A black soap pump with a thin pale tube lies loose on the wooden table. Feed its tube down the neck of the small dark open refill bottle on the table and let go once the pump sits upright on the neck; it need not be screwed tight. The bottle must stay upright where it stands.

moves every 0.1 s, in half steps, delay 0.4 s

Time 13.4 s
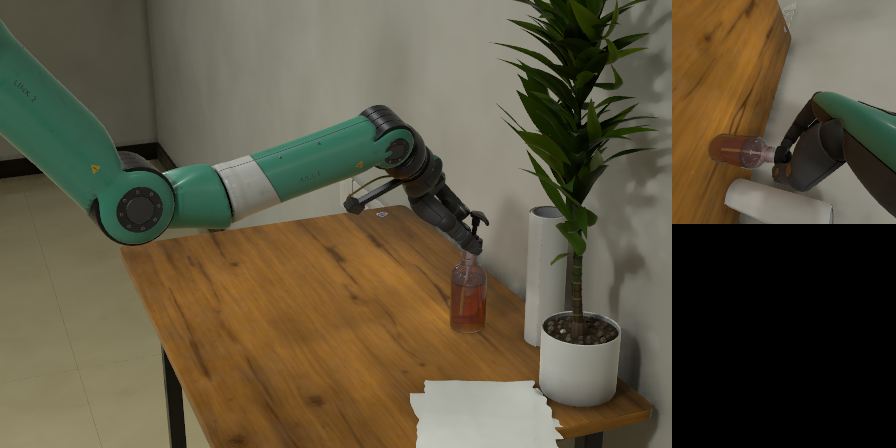C521 R548666657565576493501508600013t522536653i523582654m509556579

R498506497
R496504498
R496502498
R496502498502500499500
R496504498506500491500
R496506498509500484500
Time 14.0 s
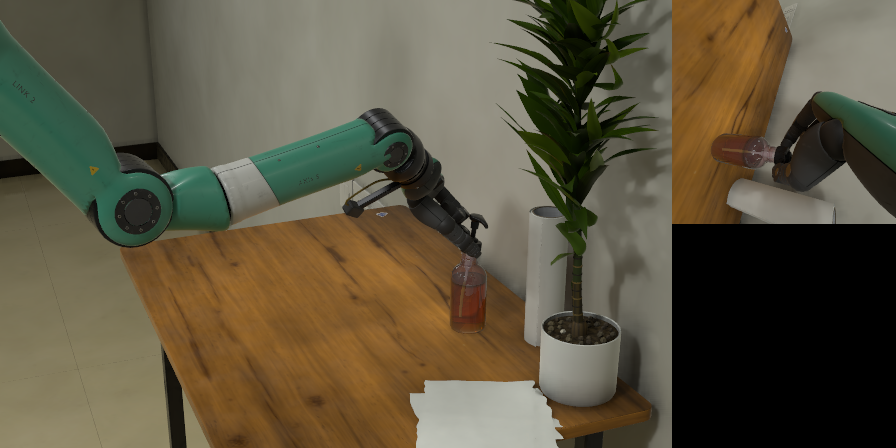C521 R547668656565576493501508600013t522536653i523582654m509556579

R496506498510500483500
R499506498510500483500
R499510498507500488500
R499508498503500493500
R497506499
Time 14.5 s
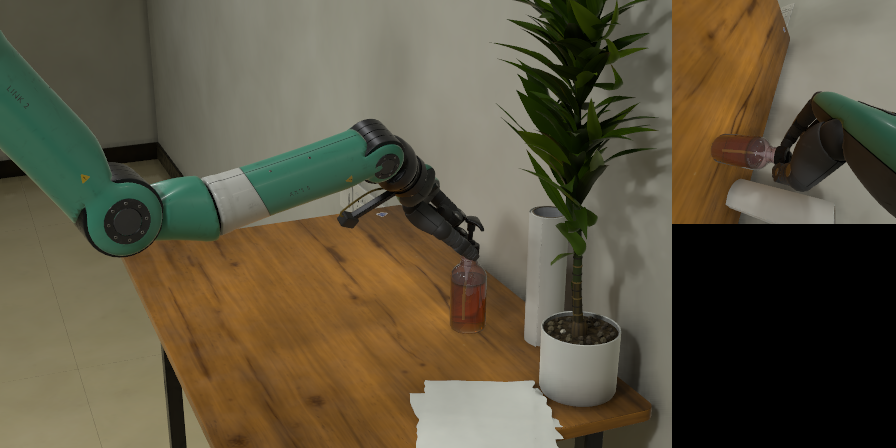C521 R547669656571571497501503600013t522536653i523582654m509556579

R498506501
hold
hold
R500500500
hold
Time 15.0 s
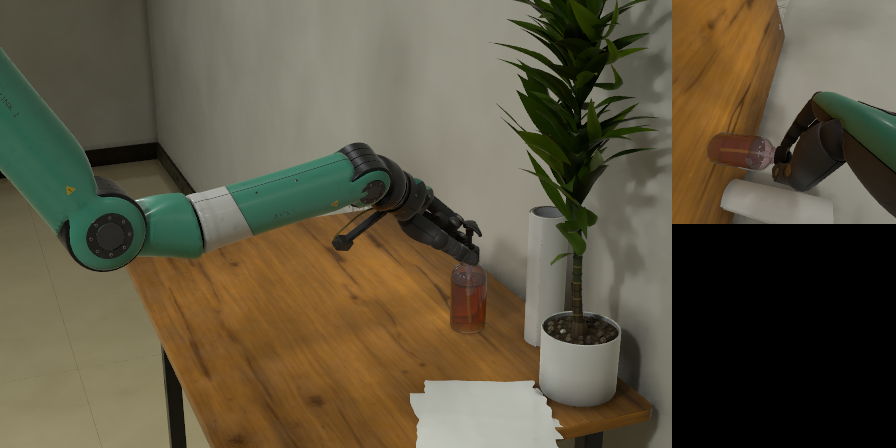C521 R546670655576565500501499600013t522536653i523582654m509556579

Rt501507498i501494499
Rt500502500i500498500
Rt500499500i500501500
Rt500498500i500501500
Rt500498500i500502500
Rt500498500i499502500
Rt500493500i499506500m500499502
Rt501488500i499511500m500499507
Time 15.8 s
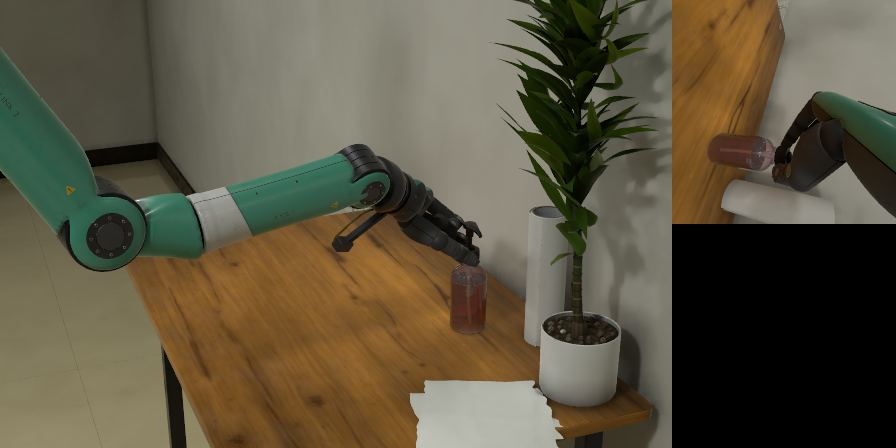C521 R546671656576565500501499600015t521534653i523583655m509556579

Rt500485500i499514500m500498509
Ri499510500m500499509
Rm500500507
Rm500500505
hold
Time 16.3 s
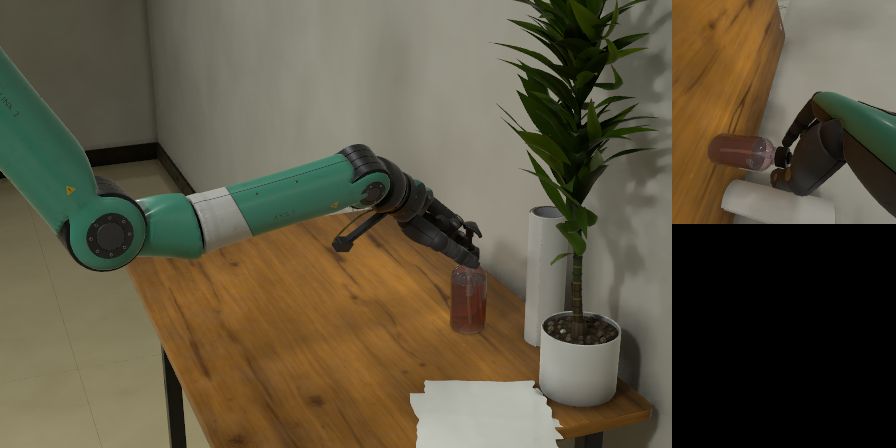C521 R546671656576565500501499600031t522523653i522594655m509555585

hold
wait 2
R496500501
R483496500
R468490500
R454480500499500503500
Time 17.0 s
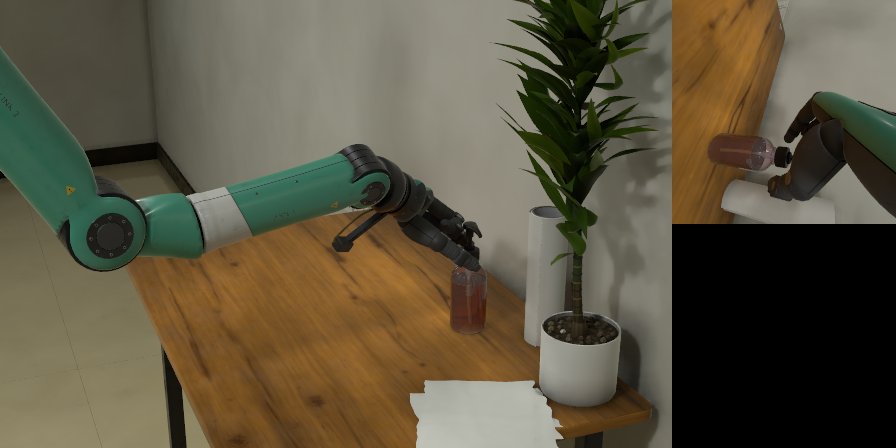C521 R546671656576565500501499600040t521516653i521599655m509554592

R447472500501500509500
R440462500500500517500
R437452499500500524500
R441450501500500522500
R452454501500500517500
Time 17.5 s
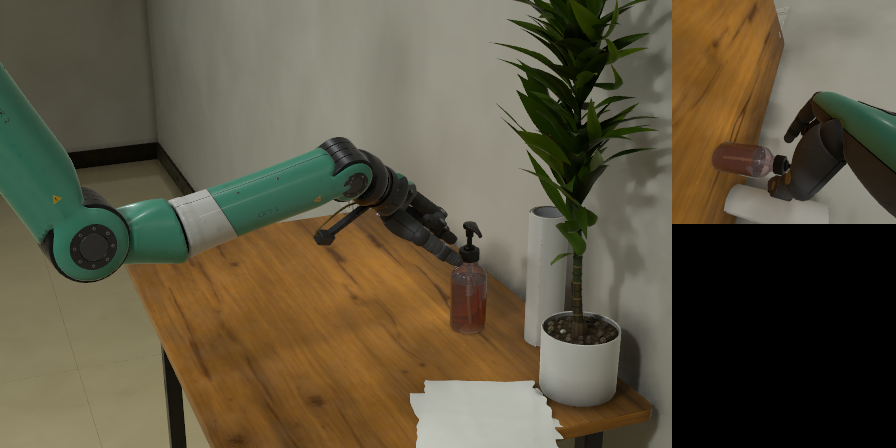C521 R536667656574568500501498600040t521516653i521599655m509554592

R461464500499502513500
R471472500
R484484501499500503500
hold
hold
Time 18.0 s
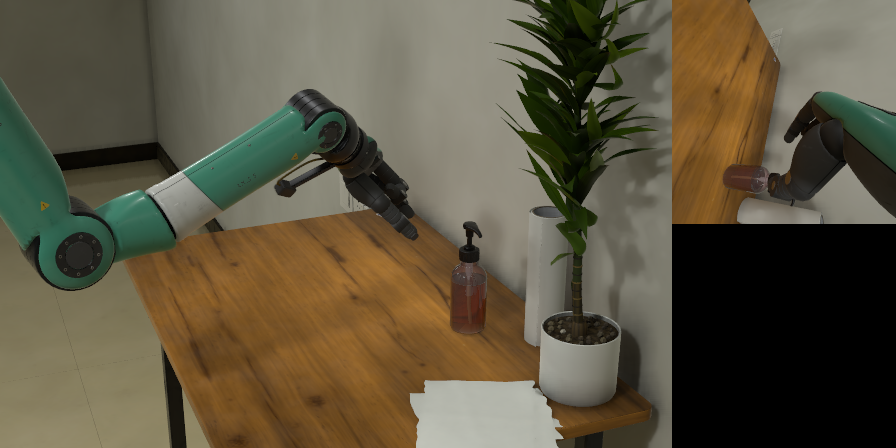C521 R521655656562579500501499600040t521516653i521599655m509554592

hold
hold
hold
hold
hold
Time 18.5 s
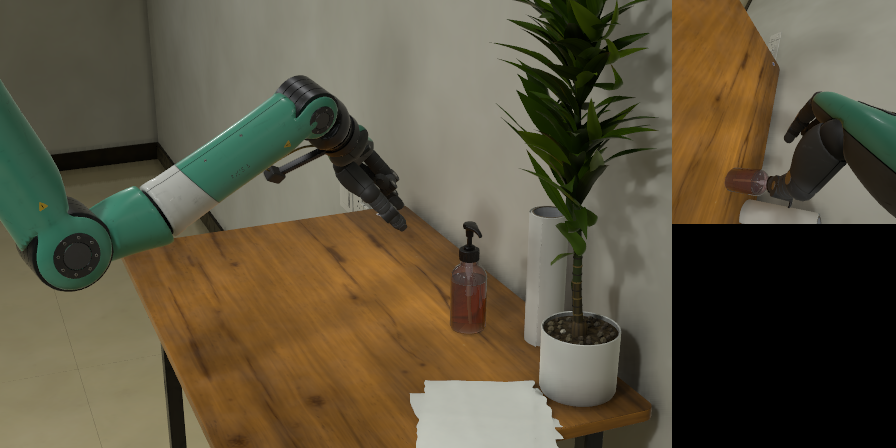C521 R519653656561579500501499600040t521516653i521599655m509554592

hold
hold
hold
hold
hold
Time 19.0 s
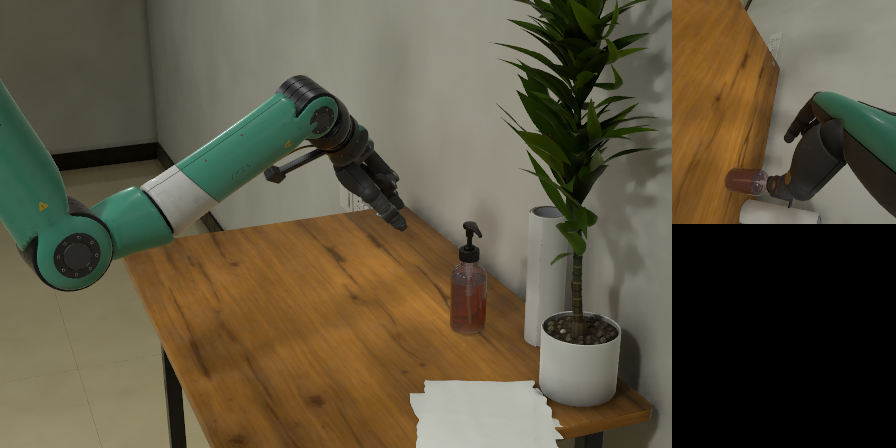C521 R519653656561579500502499600040t521516653i521599655m509554592

done
